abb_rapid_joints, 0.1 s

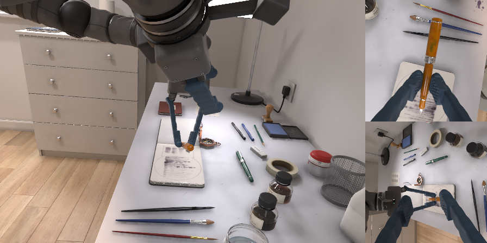R joints 72 39 -63 82 113 -65 54, 702 -104 294, 38 68 -63, 11 -71 -70, 44. L joints 71 14 -68 44 117 -93 143, 692 73 107, -2 -43 -90, -100 -4 4, 12. Camera 636 -484 400, 8 92 -39, 100 -5 8
T_ROB_R: MoveAbsJ [72.1,39.0,-63.3,82.1,112.9,-65.4,54.2], vmax, fine, tool0;
T_ROB_R: g_MoveTo 43.9;
T_ROB_L: MoveAbsJ [70.7,14.1,-67.8,43.5,116.5,-93.0,143.5], vmax, fine, tool0;
T_ROB_L: g_MoveTo 11.8;

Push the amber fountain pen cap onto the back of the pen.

T_ROB_R: MoveAbsJ [72.1,39.0,-63.3,82.1,113.0,-65.4,54.1], vmax, fine, tool0;
T_ROB_L: MoveAbsJ [71.7,12.9,-72.8,44.3,110.9,-96.1,143.8], vmax, fine, tool0;
T_ROB_L: g_MoveTo 0.0;
